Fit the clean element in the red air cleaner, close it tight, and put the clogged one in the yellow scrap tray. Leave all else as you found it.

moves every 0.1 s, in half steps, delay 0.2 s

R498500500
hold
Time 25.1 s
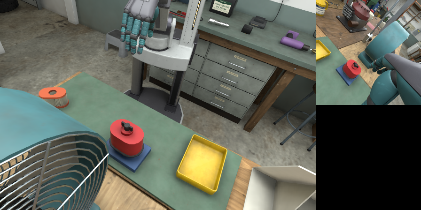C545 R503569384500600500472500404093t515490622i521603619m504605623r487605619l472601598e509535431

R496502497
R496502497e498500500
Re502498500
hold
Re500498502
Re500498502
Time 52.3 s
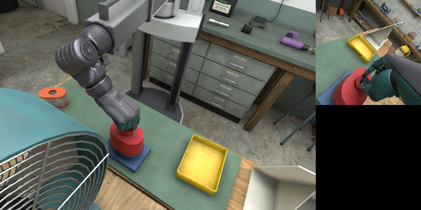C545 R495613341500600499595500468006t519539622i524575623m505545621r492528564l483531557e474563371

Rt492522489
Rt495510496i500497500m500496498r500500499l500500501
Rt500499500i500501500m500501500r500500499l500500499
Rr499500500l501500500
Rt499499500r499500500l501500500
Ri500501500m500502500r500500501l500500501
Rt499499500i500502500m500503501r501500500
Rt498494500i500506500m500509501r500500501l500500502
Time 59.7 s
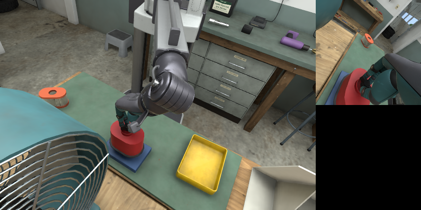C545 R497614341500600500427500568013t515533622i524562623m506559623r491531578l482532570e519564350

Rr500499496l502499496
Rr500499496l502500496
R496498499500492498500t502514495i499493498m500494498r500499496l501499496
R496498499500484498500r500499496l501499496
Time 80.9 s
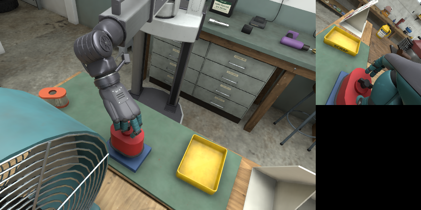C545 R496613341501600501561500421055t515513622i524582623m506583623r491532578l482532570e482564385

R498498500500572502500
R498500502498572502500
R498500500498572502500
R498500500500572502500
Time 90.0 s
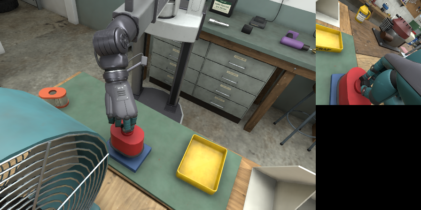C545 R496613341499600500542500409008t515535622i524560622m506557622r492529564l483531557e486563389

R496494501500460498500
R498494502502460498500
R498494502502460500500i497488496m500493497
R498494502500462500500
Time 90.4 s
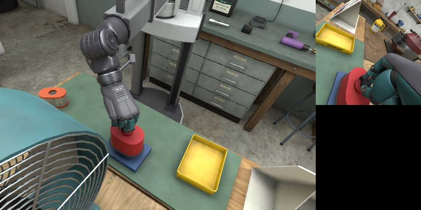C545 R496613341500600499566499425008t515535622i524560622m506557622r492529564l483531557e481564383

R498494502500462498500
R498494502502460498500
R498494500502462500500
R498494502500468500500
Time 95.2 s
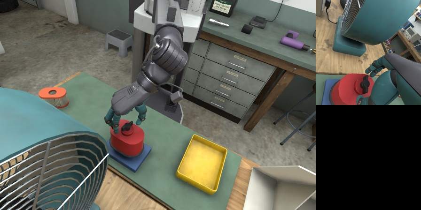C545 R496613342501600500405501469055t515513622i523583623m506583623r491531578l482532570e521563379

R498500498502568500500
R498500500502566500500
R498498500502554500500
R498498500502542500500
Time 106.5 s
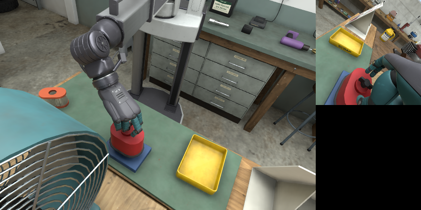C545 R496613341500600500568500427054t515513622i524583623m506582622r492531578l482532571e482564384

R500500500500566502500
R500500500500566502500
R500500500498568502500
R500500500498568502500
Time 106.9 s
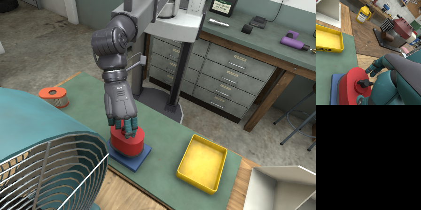C545 R496613341500600501526501403054t515513622i524583623m506582622r492531578l481532571e492563392

R500500500500566502500
R498498500500566500500
R498498500500568500500
R498500500500568502500
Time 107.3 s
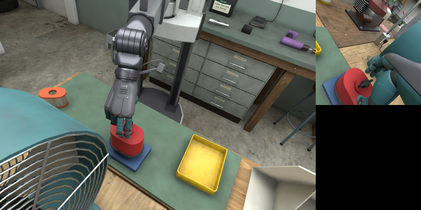C545 R496613342501600500478500402054t515513622i524583623m506582622r492531578l481532571e503563394

R498500498502568502500
R498500498502568502500
R498498498502568502500
R498500498500568502500
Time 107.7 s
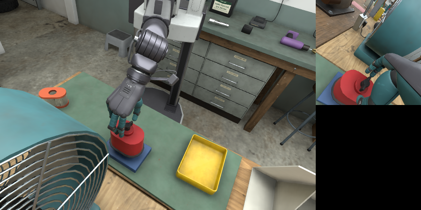C545 R496613342501600500435501424054t515513622i524583623m506582622r492531578l481532571e513563389

R498500498500568500500
R496500499502568500500
R498498500504566501500
R498500500502566500500
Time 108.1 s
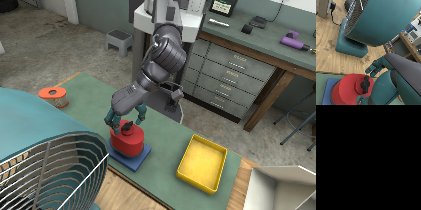C545 R496613341501600499407500464054t515513622i524583623m506582622r492531578l481532571e521563379

R498500500502568500500
R496500499502566500500
R498500500502556500500
R498498500502542500500
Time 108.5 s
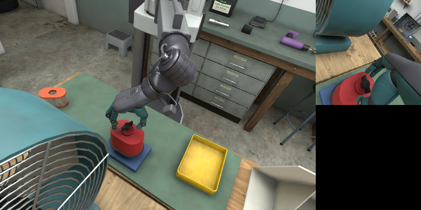C545 R496613341500600499401500511054t515513622i524583623m506582622r492531578l481532571e523563366

R498498500502530500500
R498498500502520500500
R498500500502512498500
hold
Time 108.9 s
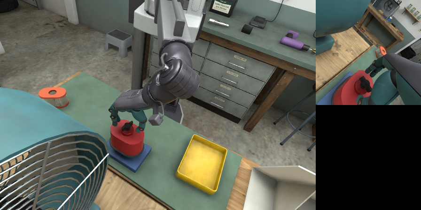C545 R497613341500600499407500536054t515513622i524583623m506582622r492531578l481532571e523563360

hold
hold
Rt500503500i500495500m500497500
Rt500504500i500494500m500496500
Ri500494500m500496500
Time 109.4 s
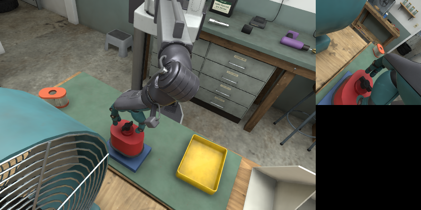C545 R497613341500600500409500541054t515513622i524583623m506582622r492531578l481532571e523563358

Ri500495500m500496500
Rt500502500i500495500m500496500
Ri500496500m500496500
Rt500502500i500496500m500496500
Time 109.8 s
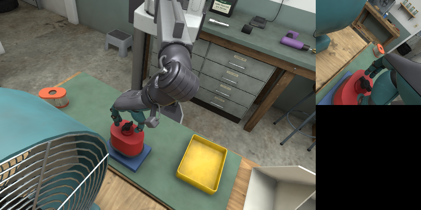C545 R497613341500600500409500541045t515517622i524576623m506578622r492531578l481532571e523563358

Rt500503500i500496500m500496500
Rt500504500i500496500m500496500
Rt500504500i500496500m500496500
Rt500505500i500496500m500496500
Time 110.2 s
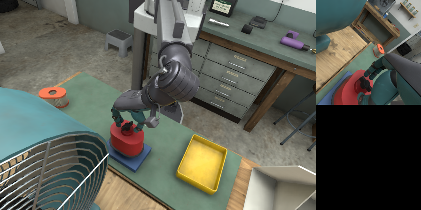C545 R497613341500600500409500541037t515519622i524570623m506572622r492531578l481532571e523563358

Rt500504500i500496500m500496500
Rt500505500i500496500m500496500
Rt500504500i500496500m500496501
Rt500505500i500495499m500496500
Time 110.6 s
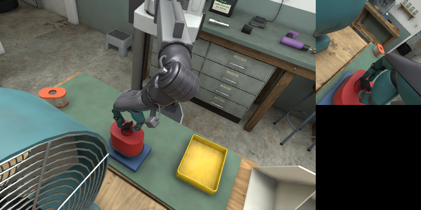C545 R497613341500600500409500541027t515524622i524565623m506567622r492531578l481532571e523563358

Rt500505500i500496499m500496500
Rt500505500i500497499m500495500
Rt500505500i500503501m500495500
Rt500505500i500504501m500495500
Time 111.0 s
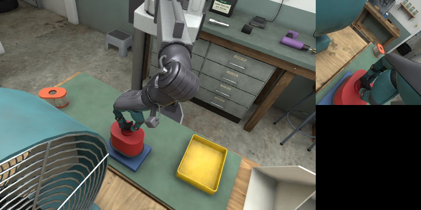C545 R497613341500600500409500541016t515530622i524561622m506562623r492531578l481532571e522563358

Rt499500500m500495500
Rt500507497i499498499m500497498r500500498l501500499
Rt501513495i499493499m499494497r500499496l501499496
Rt502516494i499493498m499493496l502499496
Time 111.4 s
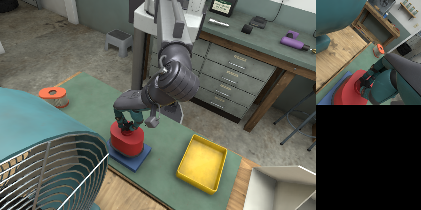C545 R497613341500600500409500541014t515532622i524564623m506559624r492531578l482532571e523563358

Rt501514495r500499496l502499496
Ri499495498m500492496r500499496l502500496
Ri499495499r500499496l501499496
Rm500492497r500499496l501499496
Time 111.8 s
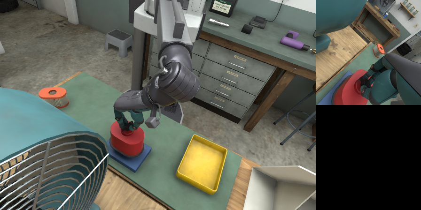C545 R497613341500600500409500541010t516534621i523561622m506559623r492530574l483531565e523563358

Rr500499496l501499496
Rt501514495r500499496
R498498500500496500500r500499496l500500497
R498498502500488500500r500499496
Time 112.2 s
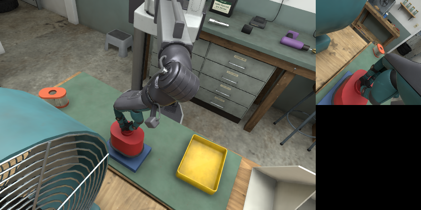C545 R497613341500600500409500541010t516534622i523560622m506558623r492529569l484530560e523563358

R498498502500478500500
R498498500500468500500r500500496l500501499
R498498500500464500500t500515494
R498498502498462500500i500494498
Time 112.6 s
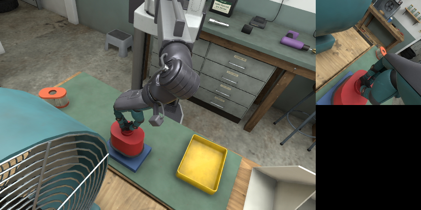C545 R497613341500600501404500527010t516534622i523561622m506558623r492528566l483530558e523563362

R498498502498462500500r500501498
R498498502500462500500t500516494i499493498m500492496l501500500
R498498502500462500500t500518493i499492498m499490495
R496498501498462500500t500519492i498491498
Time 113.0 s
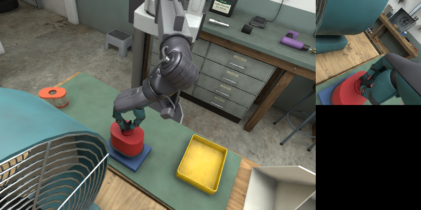C545 R497613342500600500400500504010t516534621i524561622m506558623r492529564l483531557e524563368

R496498499498462500500
R496498499500462500500
R496498501500460500500
R496498501498462500500
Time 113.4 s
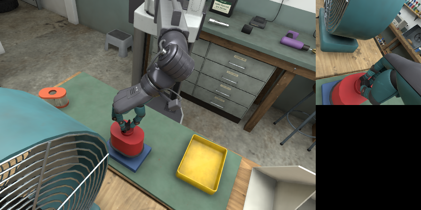C545 R497613342500600501404500473009t516534621i523561622m505557622r493529564l483531556e522563377

R496498501498462500500
R496498501500462500500
R496498501500462500500
R496498501500462500500
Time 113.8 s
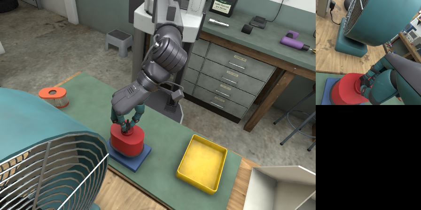C545 R497613342500600500415500447009t516535621i523561623m505557622r493529564l483531556e518563384

R496498501500462498500
R496498501500462498500t499519492m500492496
R496498501498462500500
R496498499498462500500
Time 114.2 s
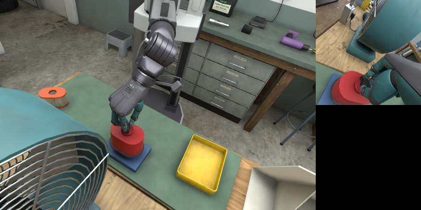C545 R496613342500600501433500426009t517535621i523561623m505556622r493529564l483531556e513563390

R496498499500462498500
R496498499500462498500
R496498499500462500500t498518492i499490497
R496498501500462500500
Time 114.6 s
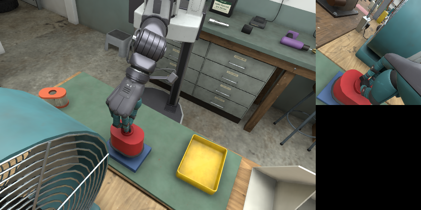C545 R496613342500600500456500410009t516535621i523561623m505556622r493529564l483531556e507563393

R496496501500462498500
R496496501500460498500
R496496499498460498500
R496496499498462498500
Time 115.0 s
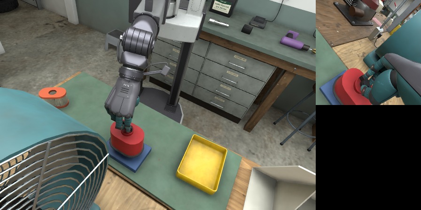C545 R496613342500600500483500402009t516535621i524561622m505557622r493529564l483531556e501563394

R498496500500462498500
R498496500500462498500
R498496500500462498500
R498496500500462500500
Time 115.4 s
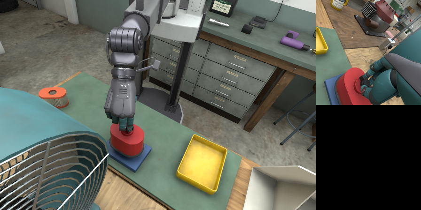C545 R496613342500600500510500401009t515535621i524561622m505557622r493529564l483531556e494563394

R498496500500460498500
R498496500500460498500
R498496500500462498500
R498494500500462498500
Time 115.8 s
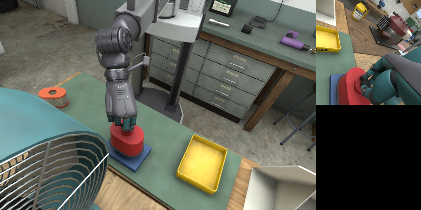C545 R496613342500600499538500407009t515535621i524561622m505557622r493529564l483531556e488563390

R498494500502462498500t498517493i498489497
R498496500502462498500
R498496500500460498500
R498496500500460500500
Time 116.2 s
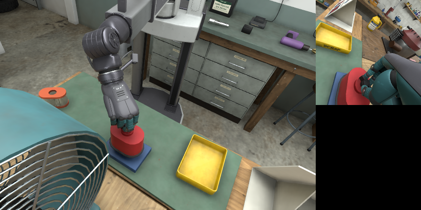C545 R496613341500600500561500421009t515535621i523561623m505557622r493529564l483531556e482563385

R496496499500462500500
R496494499500462498500
R496494499502462498500
R498496500502462498500
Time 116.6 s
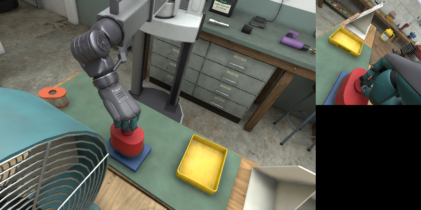C545 R496613341500600499581499441009t514536621i523561623m505557622r493529564l483531556e478563379

R498494500502466500500t500516494i498488497
R498494502500472500500
R498494502500482498500
hold
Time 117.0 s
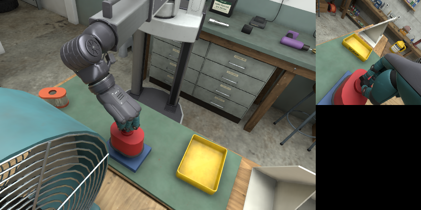C545 R496613341500600499593500462009t514536621i523561623m505557622r493529564l483531556e476563373

R498496502502498500500
hold
hold
Rt500509497i499494499m500496498
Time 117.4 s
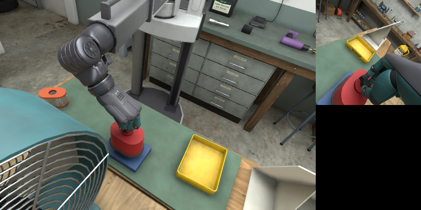C545 R496613341500600500594500465009t514535621i523561623m505558622r493529564l483531556e475563372

Rt500501500i500501500m500501500r500501500
Rt500499500r500500499
Rr500499500
Rt500499500i499500500m500500499r500499500
Rt500499500
Rt500495500i500505500m500505500l500500501
Rt501492500i501512500m501510500r499500503l500500506
R498498500t501489500i501513499m501515500r499502509l500499507
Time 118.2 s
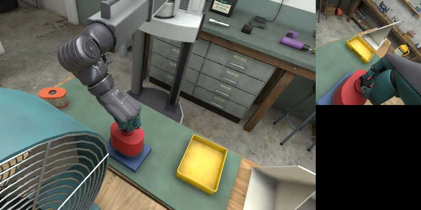C545 R496612341500600500594500465014t514534622i523564623m505561623r493528565l483531557e475563371

Rt501488500i500511499m501513500l499501509
Rt500488500i500508500m501511500r499501505l500501505
Rt500489500i500507500m500508500r499501503l500501503
Rt500493500i500504500r500501503l500501502
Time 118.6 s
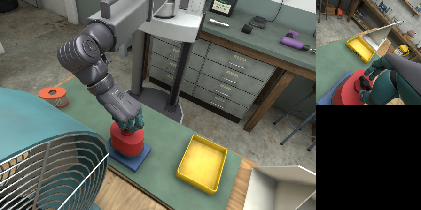C545 R496612341500600500594500465040t515521622i524577623m506576623r492530573l482531565e475562371

Rm500503500r500501503l500501502
Rr500501503l500501502
Rl500501504
R500502500500506500500
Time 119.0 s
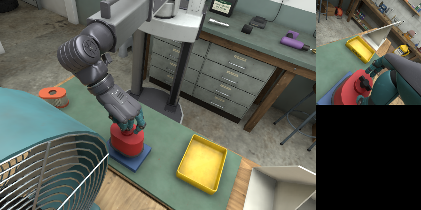C545 R496612341500600500594500465054t515513622i524582623m506582623r491531577l482532567e475562371

R502504500500516500500
R502504500500534500500
R500502500500552500500
R498502502500562500500
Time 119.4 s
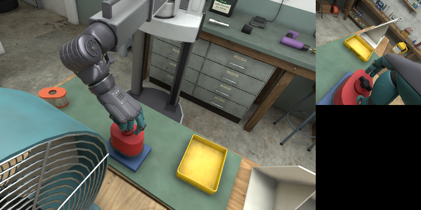C545 R496613341500600500589500454055t515513622i524582623m506583623r491532579l482532570e477563375

R498500502498566500500
R498500500498568500500
R498498500500568500500
R498500500500568500500
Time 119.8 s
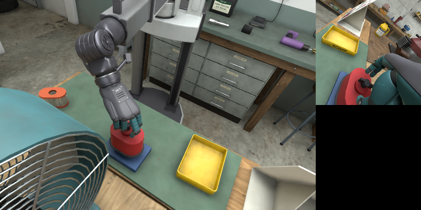C545 R496613341500600500559500419055t515513622i524582623m506583623r491532579l482532570e483563386

R498500500500566502500
R498500500498566502500
R500498500498568502500
R500500500500568502500
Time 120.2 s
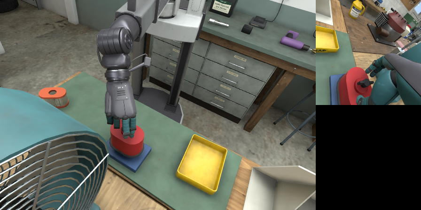C545 R496613341501600500514500401055t515513622i524582623m506583623r491532579l482532570e493564393

R500498500500568502500
R498498498500568502500
R498498498500568500500
R498500500500566500500
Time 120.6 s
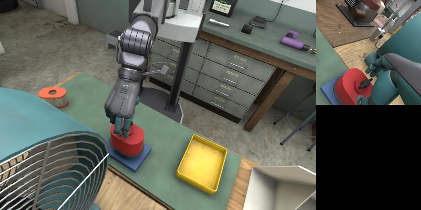C545 R496613342501600500466500406055t515513622i524582623m506583623r491532579l482532570e505563394

R498500500502566502500
R496500499502568502500
R498500498502568502500
R498500500502568500500
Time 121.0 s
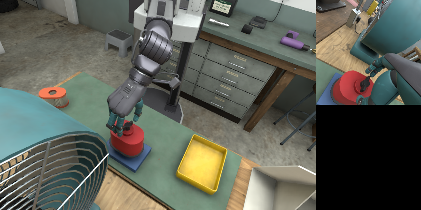C545 R496613341501600500426500432055t515513622i524582623m506583623r491532579l482532570e515563388

R498500500502568500500
R498500500502568502500
R498500498502568502500
R498500498502568500500
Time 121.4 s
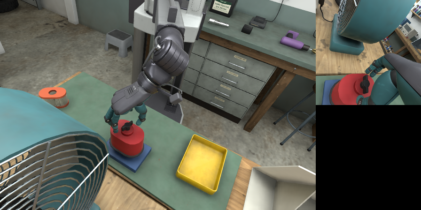C545 R496613342501600500403500475055t515513622i524583623m506583623r491532579l482532570e521563377

R496500499502568500500
R496498499502560500500
R498498500502548500500
R498498500502536500500
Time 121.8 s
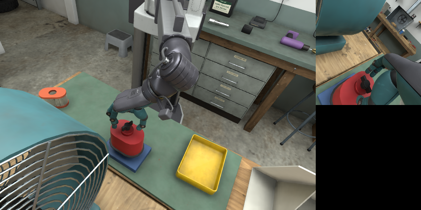C545 R496613341500600499402500521055t515513622i524583623m506583623r491532579l482532570e523563364

R500500500502526500500
R498500500500516498500
hold
hold
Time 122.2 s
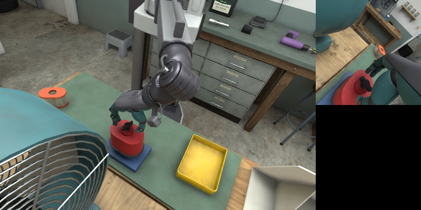C545 R497613341500600500409500541055t515513622i524582623m506583623r491532579l482532570e523563359

hold
Rt500503500i500495500m500497500
Rt500504500i500494500m500495500
Rt500504500i500494500
Ri500495500m500495500
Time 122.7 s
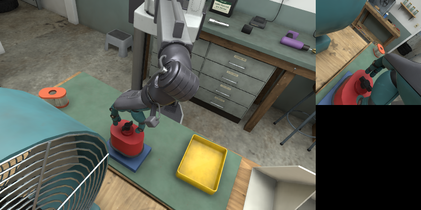C545 R497613341500600500409500541050t515515622i524579623m506580623r491532579l482532570e522563358

Rt500502500i500495500m500495500
Rm500495500
Rt500502500i500496500m500495500
Rt500503500i500497500m500495500
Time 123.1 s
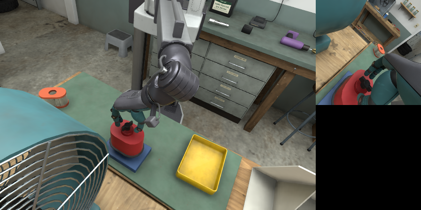C545 R497613341500600500409500541041t515518622i523573623m506574623r491532579l482532570e522563358

Rt500504500i500497500m500495500
Rt500505500i500497500m500495500
Rt500505500i500497500m500495500
Rt500505500i500497500m500495500
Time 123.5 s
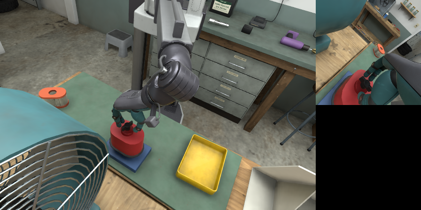C545 R497613341500600500409500541032t515521622i523569623m506568623r491532579l482532570e522563358

Rt500505500i500496500m500495500
Rt500505500m500495500
Rt500505500i500496500m500495500
Rt500505500i500496500m500495500
